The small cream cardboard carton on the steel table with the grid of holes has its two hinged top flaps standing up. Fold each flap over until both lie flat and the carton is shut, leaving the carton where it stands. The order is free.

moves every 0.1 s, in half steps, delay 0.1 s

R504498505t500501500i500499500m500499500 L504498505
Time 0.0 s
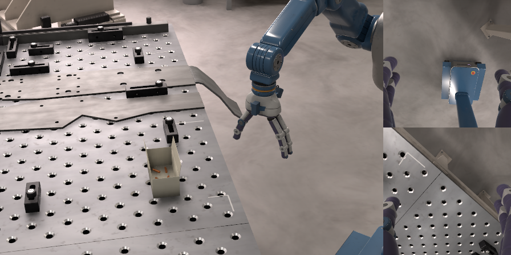C530 R541718605500600500581500441126t500425646i512574647m488574647e590636673 L632727539500600500419500558126t500575645i512426647m488426647e680639605

R489500512497514499500
R470512531496534495500
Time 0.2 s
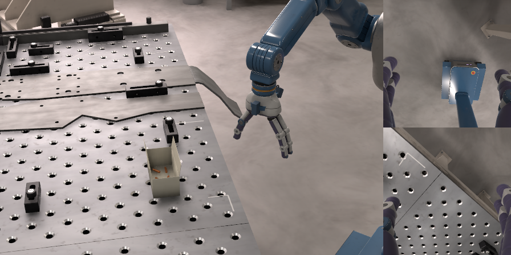C530 R541718605500600500580500440126t500426646i512573647m488573647e590636673 L632727539500600500419500558126t500575645i512426647m488426647e680639605

R453520547496550493500t500503501i500498501m500498501
R442522555493560492500t500501500i500499500m500499500
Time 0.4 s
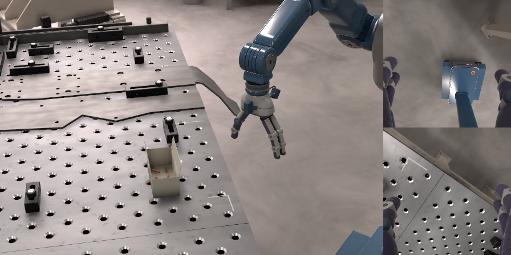C530 R537720609503600498570497429126t500426646i512573647m488573647e587637675 L632727539500600500419500558126t500575645i512426647m488426647e680639605

R439522558493564492500t500502501i500498501m500498501
R441522557494564494500t500505502i500496501m500496501
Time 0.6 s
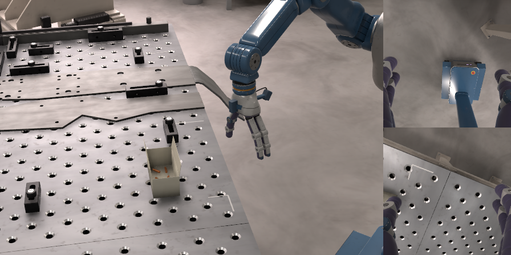C530 R532722612505600496556494418126t500428646i512572647m488572647e581637679 L632727539500600500419500558126t500575645i512426647m488426647e680639605

R443522557496564493500t500502500i500499500m500499500
R443522557496564493500t500506501i500496501m500496501
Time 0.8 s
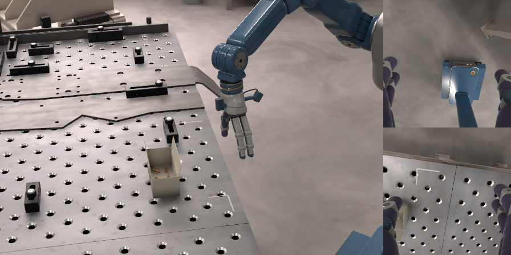C530 R523725619507599491529489405123t500430647i512570648m488570648e576639684 L632727539500600500419500558126t500575645i512426647m488426647e680639605

R441522557493564492500t500499500i500501500m500501500
R440522562493564492500t500506501i500495501m500495501
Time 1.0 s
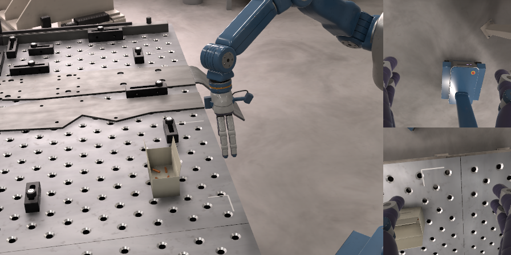C530 R518727623507599488511488401121t500431647i512569648m488569648e571640688 L632727539500600500419500558126t500575645i512426647m488426647e680639605

R442522561496564493500t500499499i500501499m500501499
R442522559496564493500t500506501i500496501m500496501
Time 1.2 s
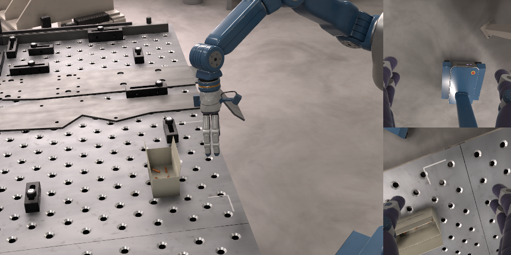C530 R510731630508598483481484403117t500434648i512567648m488567648e566643694 L632727539500600500419500558126t500575645i512426647m488426647e680639605

R444520559496564493500t500498499i500502499m500502499
R446520558496564493500t500505501i500496501m500496501
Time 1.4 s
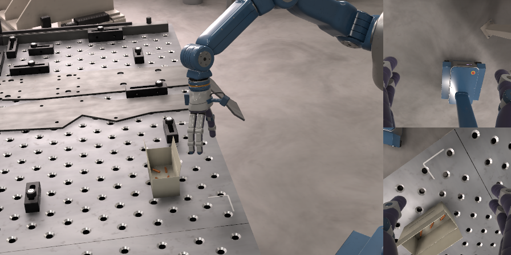C530 R503733636506598479458484411115t500435648i512567648m488567648e562645698 L632727539500600500419500558126t500575645i512426647m488426647e680639605

R444522561494564494500t500498499i500502499m500502499
R442522561494564494500t500505500i500497500m500497500
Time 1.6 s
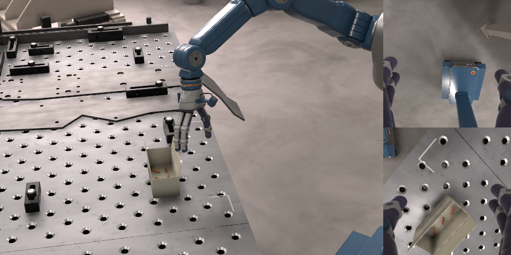C530 R496736641504597476437484424113t500436648i512566648m488566648e559648703 L632727539500600500419500558126t500575645i512426647m488426647e680639605

R444522561496564493500t500499499i500502499m500502499
R447522557495564491500t500505500i500497500m500497500
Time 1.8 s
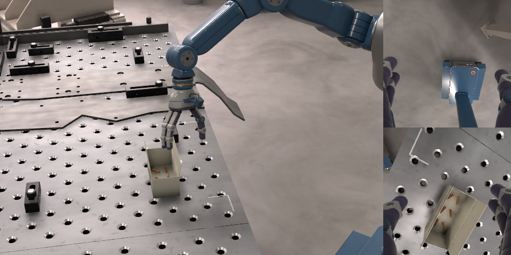C530 R489739647501596472421484441111t500437647i512565648m488565648e556651707 L632727539500600500419500558126t500575645i512426647m488426647e680639605

R447522557495564491500t500495498i500502498m500502498
R448520559496564493500i500501499m500501499
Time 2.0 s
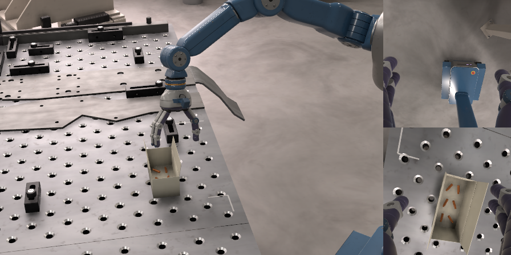C530 R482742652498596470408487463110t500438647i512565648m488565648e554655709 L632727539500600500419500558126t500575645i512426647m488426647e680639605

R459516554496556495500
R469512546497546497500
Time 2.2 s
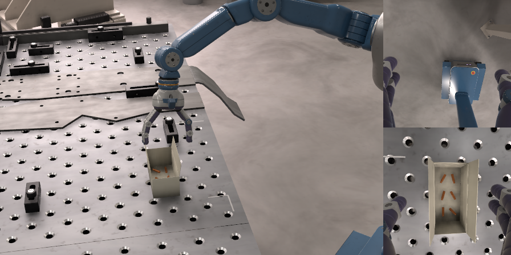C530 R476744657494595470402489485115t500434646i512566647m488566647e552659711 L632727539500600500419500558126t500575645i512426647m488426647e680639605

R485506532497528499500
R500500519500512500500t500499500
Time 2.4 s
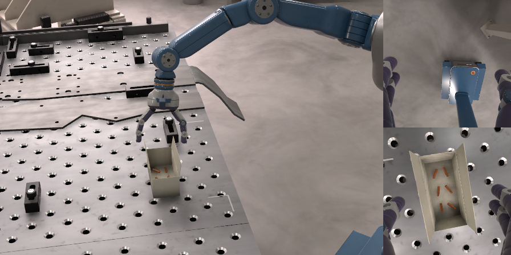C530 R472746661491595469400491499117t500433645i512566647m488566647e551662712 L632727539500600500419500558126t500575645i512426647m488426647e680639605

hold
hold
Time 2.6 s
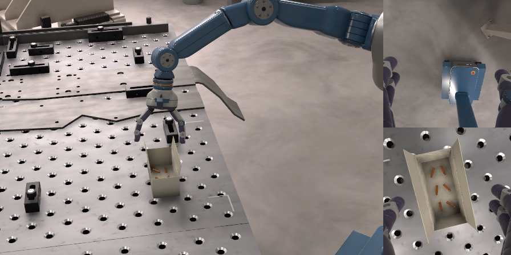C530 R472746661491595469400491502117t500432645i512566647m488566647e551663713 L632727539500600500419500558126t500575645i512426647m488426647e680639605

hold
hold
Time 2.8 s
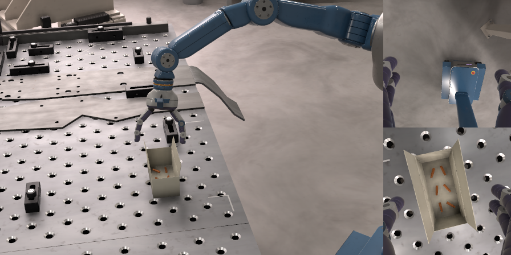C530 R472746661491595469400491501118t500432645i512566647m488566647e551663712 L632727539500600500419500558126t500575645i512426647m488426647e680639605

hold
R511494513
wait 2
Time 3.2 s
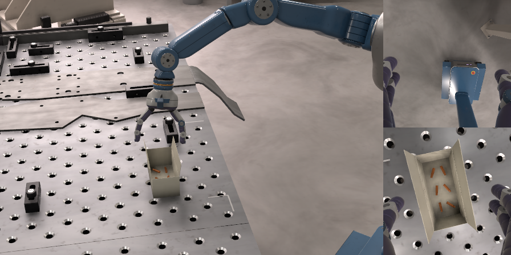C530 R472746661491595469400491501118t500432645i512566647m488566647e551663713 L632727539500600500419500558126t500575645i512426647m488426647e680639605

R508502512t500501500i500499500m500499500
R511524513500504500500t500504501i500498501m500498501
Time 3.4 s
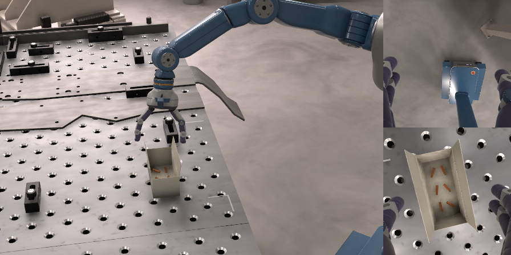C530 R472746661491595469400491501118t500432645i512566647m488566647e551662713 L632727539500600500419500558126t500575645i512426647m488426647e680639605

R511546515t500512503i500492502m500492502
R511546515t500510500i500490500m500490500
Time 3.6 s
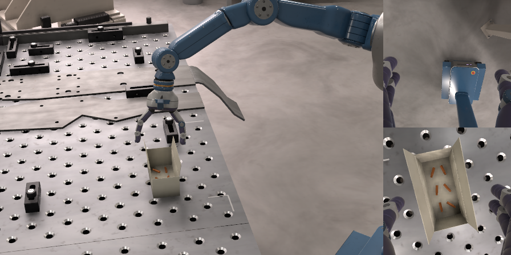C530 R472748661491595469400491502116t500433646i512566647m488566647e551663713 L632727539500600500419500558126t500575645i512426647m488426647e680639605

R509534514t500503500i500498500m500498500
R510518511t500510501i500493501m500493501
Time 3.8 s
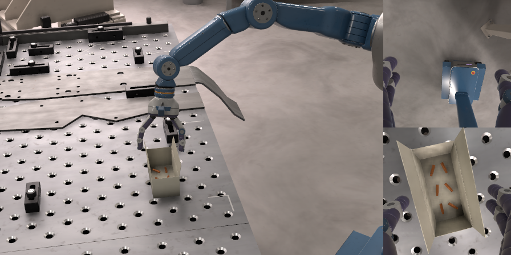C530 R472753662491595469400491502107t500439647i512562648m488562648e550666712 L632727539500600500419500558126t500575645i512426647m488426647e680639605

R509504509t500502499i500495499m500495499
Rt500506499i500492499m500492499
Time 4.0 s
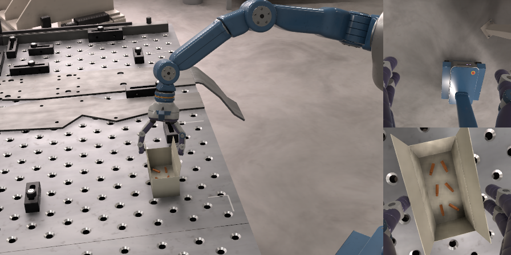C530 R472757662491595469400491503101t500441647i512559648m488559648e550667711 L632727539500600500419500558126t500575645i512426647m488426647e680639605

R508496510t500505498i500493498m500493498
R508498512t500507499i500490499m500490499
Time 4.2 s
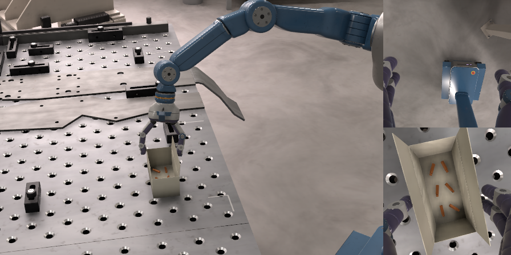C530 R472757662491595469400491502091t500446647i512554648m488554648e550668711 L632727539500600500419500558126t500575645i512426647m488426647e680639605

R508500512t500506500i500489500m500489500
Rt500506500i500488500m500488500
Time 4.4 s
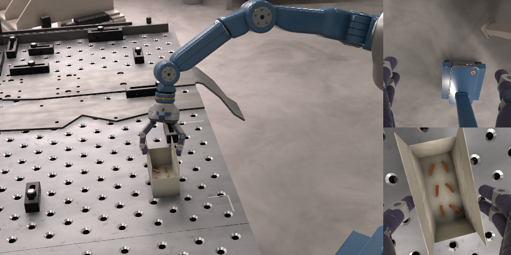C530 R472758662491595469400491502081t500450646i512549646m488549646e550668711 L632727539500600500419500558126t500575645i512426647m488426647e680639605

Rt500507500i500488500m500488500
R509498509t500507500i500488500m500488500
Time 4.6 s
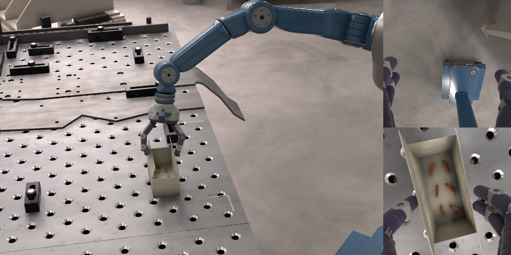C530 R472758662491595469400491502071t500453646i512541647m488542647e550668711 L632727539500600500419500558126t500575645i512426647m488426647e680639605

R510500511t500507500i500488500m500488500
R508504512t500511500i500488500m500488500
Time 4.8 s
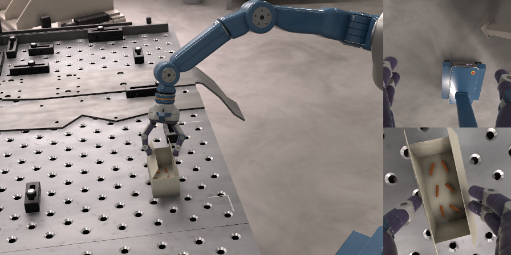C530 R472758662491595469400491502060t500458646i512535647m488535647e550668711 L632727539500600500419500558126t500575645i512426647m488426647e680639605

R506506511t500512500i500488500m500488500
R508510510t500512500i500495500m500495500
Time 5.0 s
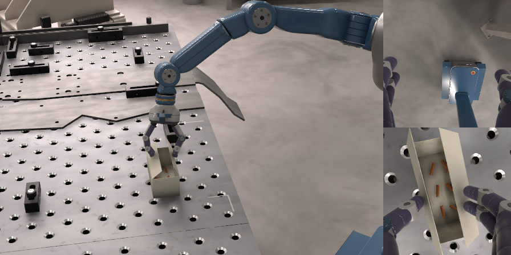C530 R473759662491595469400491502049t500462646i512528647m488528647e549669711 L632727539500600500419500558126t500575645i512426647m488426647e680639605

R508512512t500513500i500495500m500495500
R508506512t500505499i500496499m500496499
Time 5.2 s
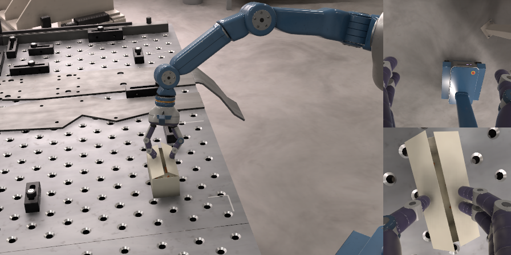C530 R472760662491595469400491502037t500468646i512523647m488523647e549670710 L632727539500600500419500558126t500575645i512426647m488426647e680639605

Rt500515495i500486496m500486496
Rt500524489i500478492m500478492
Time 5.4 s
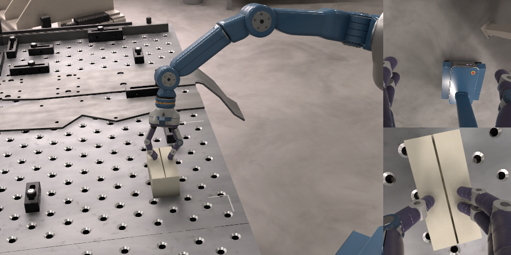C530 R473762662491595469400491502028t500476646i512520647m488520647e549671710 L632727539500600500419500558126t500575645i512426647m488426647e680639605

Rt500524489i500480492m500480492
Rt500514494i500490496m500490496
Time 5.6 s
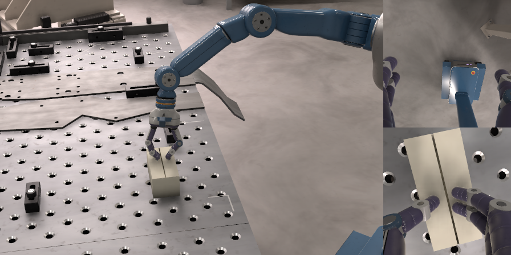C530 R473762662491595469400491502007t500486641i512510643m488510643e549671710 L632727539500600500419500558126t500575645i512426647m488426647e680639605

Rt500486508i500515506m500515506
R510492511
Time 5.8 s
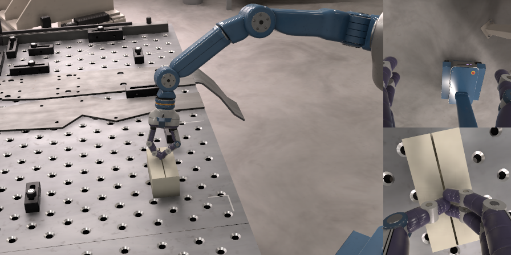C530 R472762662491595469400491502000t500496637i512503640m488503640e549671710 L632727539500600500419500558126t500575645i512426647m488426647e680639605

hold
R508494510
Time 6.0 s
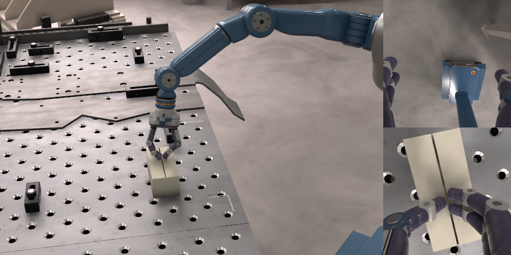C530 R473762662491595469400491502008t500486643i512512645m488512645e549671710 L632727539500600500419500558126t500575645i512426647m488426647e680639605

Rm500504501
Rm500503501
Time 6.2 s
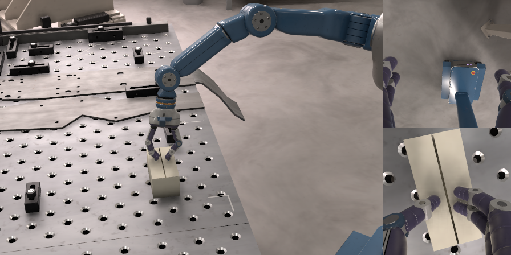C530 R473762662491595469400491502018t500482645i512517647m488516646e549670710 L632727539500600500419500558126t500575645i512426647m488426647e680639605

Rm500503501
R508482512t500487501i500510500m500514501
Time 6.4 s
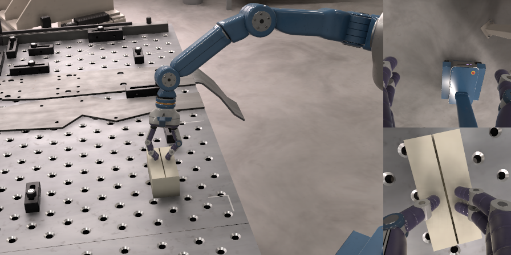C530 R473762662491595469400491502019t500482645i512518647m488518646e549670710 L632727539500600500419500558126t500575645i512426647m488426647e680639605

R506460513t500485500m500516500
R508436518t500489500i500510500m500511500
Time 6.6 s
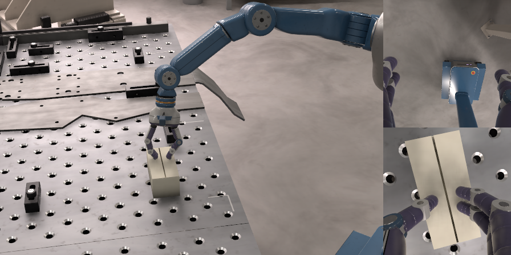C530 R473761662491595469400491502024t500479646i512519647m488521647e549670710 L632727539500600500419500558126t500575645i512426647m488426647e680639605

R513420527t500484500i500518500m500515500
R516412535t500492500i500511500m500507500
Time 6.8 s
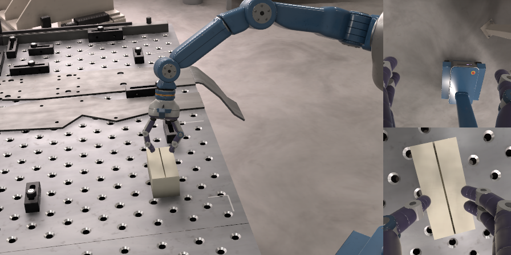C530 R473753663490595469400491502044t500468646i512528647m488531647e550666713 L632727539500600500419500558126t500575645i512426647m488426647e680639605

R517416539t500483500i500519500m500516500
R516432535t500476500i500525500m500524500
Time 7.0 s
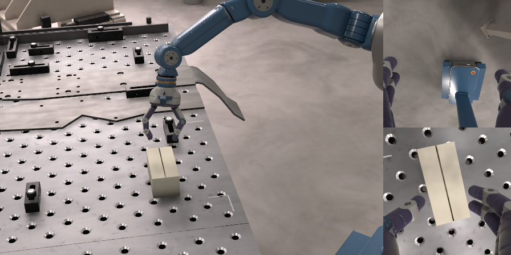C530 R473746665490594469400490502058t500461646i512536647m488537647e551660718 L632727539500600500419500558126t500575645i512426647m488426647e680639605

R512450530t500467500i500534500m500534500
R509470522t500473499i500524500m500524500
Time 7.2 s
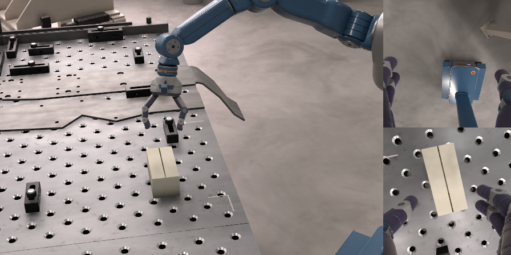C530 R475737668490594469401490502090t500446647i512552648m488553648e552656723 L632727539500600500419500558126t500575645i512426647m488426647e680639605

R509486514t500486499i500514499m500515498
Rt500495499i500505499
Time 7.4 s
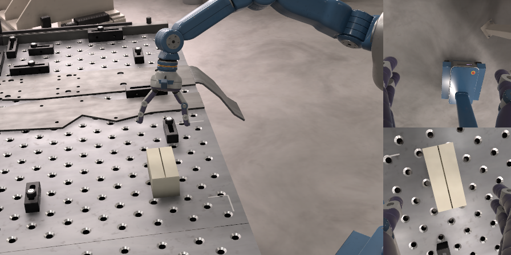C530 R475735669490595469400490503122t500430646i512569648m488569648e553654725 L632727539500600500419500558126t500575645i512426647m488426647e680639605

hold
hold
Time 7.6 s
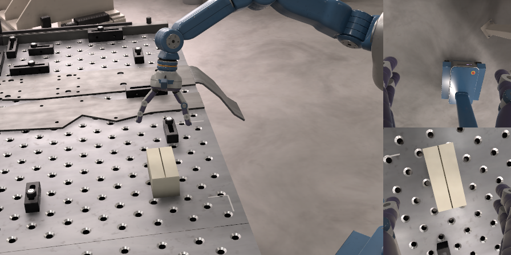C530 R475735669490595469400491503126t500425646i512573647m488573647e553654725 L632727539500600500419500558126t500575645i512426647m488426647e680639605

hold
Ri500501500
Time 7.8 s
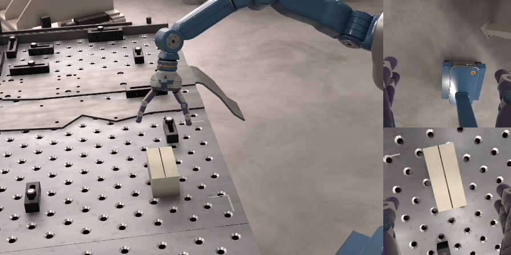C530 R475735669490595469400491502126t500425645i512573647m488574646e553654725 L632727539500600500419500558126t500575645i512426647m488426647e680639605

R508498512
hold
hold
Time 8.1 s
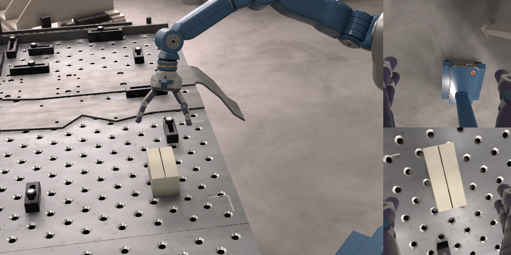C530 R475735669490595469400491502126t500425645i512574647m488574646e553654725 L632727539500600500419500558126t500575645i512426647m488426647e680639605

hold
hold
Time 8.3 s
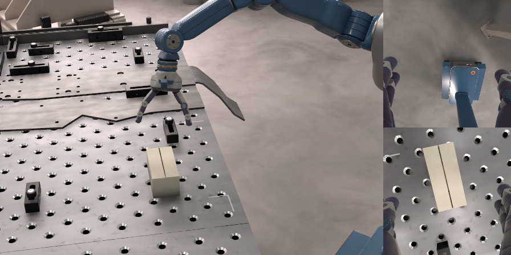C530 R475735669490595469400491502126t500425645i512574647m488574646e553654725 L632727539500600500419500558126t500575645i512426647m488426647e680639605

hold
hold
